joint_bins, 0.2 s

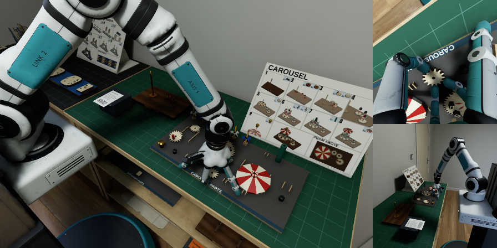R joints 46 38 110 3 32 -56, 409 -358 11, 2 1 -100, 99 13 2, 40, tips 0 -30 133, 106 -34 135, 16 21 132, -16 22 133, -107 -35 134. Torso joints 684. Base. Camera -31 -570 644, 61 45 -65, 60 -80 1

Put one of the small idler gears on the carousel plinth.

128 128 128 128 128 128 41 128 129 127 127 128 129 127 127 127 128 127 127 129 128 129 128 128 128 128
